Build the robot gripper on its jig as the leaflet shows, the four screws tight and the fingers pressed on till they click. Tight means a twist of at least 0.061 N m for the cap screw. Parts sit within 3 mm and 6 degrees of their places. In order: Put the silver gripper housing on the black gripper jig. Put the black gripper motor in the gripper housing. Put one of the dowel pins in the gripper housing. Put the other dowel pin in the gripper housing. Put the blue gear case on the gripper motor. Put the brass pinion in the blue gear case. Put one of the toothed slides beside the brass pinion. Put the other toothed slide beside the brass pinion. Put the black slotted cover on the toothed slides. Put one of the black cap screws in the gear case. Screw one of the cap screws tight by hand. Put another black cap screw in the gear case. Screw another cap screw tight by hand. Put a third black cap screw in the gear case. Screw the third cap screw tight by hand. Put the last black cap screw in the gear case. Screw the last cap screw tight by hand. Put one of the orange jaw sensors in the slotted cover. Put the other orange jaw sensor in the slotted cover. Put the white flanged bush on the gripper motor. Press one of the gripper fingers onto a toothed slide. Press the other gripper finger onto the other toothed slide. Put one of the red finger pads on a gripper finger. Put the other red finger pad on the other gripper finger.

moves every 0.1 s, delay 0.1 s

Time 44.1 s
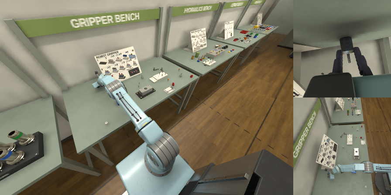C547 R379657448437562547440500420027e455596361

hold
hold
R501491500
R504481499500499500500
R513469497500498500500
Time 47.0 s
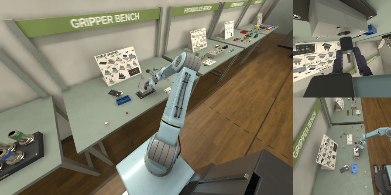C547 R499641427421561509489499401027e551556361

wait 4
R500501500
R500502500
R500503500
R500503500
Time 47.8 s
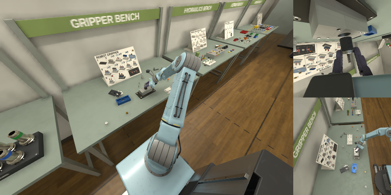C547 R499641427421561509489499401027e551556361

R500503500
R500503500
R500503500
R501503500
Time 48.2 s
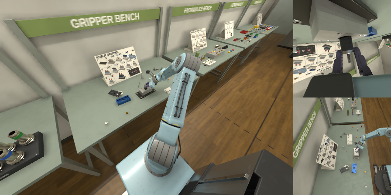C547 R499643427421561509489499401027e551557362

R501503500
R500503500
R500504500
R500505500
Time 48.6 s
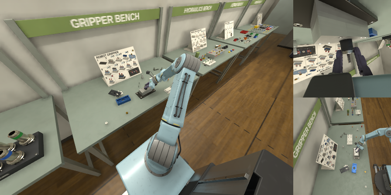C547 R499644427421561509489499401027e551558362

R500505500
R500505500
R500505500
R500505500
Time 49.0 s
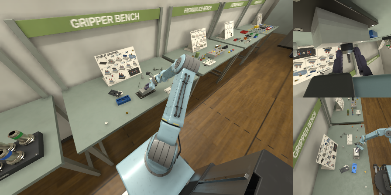C547 R499647427421561509489499401027e551559363

R500504500
R500503500
R500502500
R500502500
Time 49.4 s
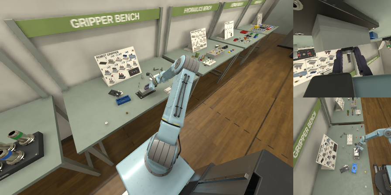C547 R499649427421561509489499401027e552561364

hold
hold
R500500500
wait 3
R500500500500500500515
R500500500500500500508
hold
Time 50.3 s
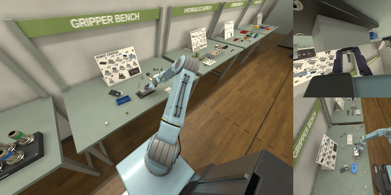C547 R499649427421561509489499401029e552561364

hold
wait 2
R501501500
R502500501
R507496500
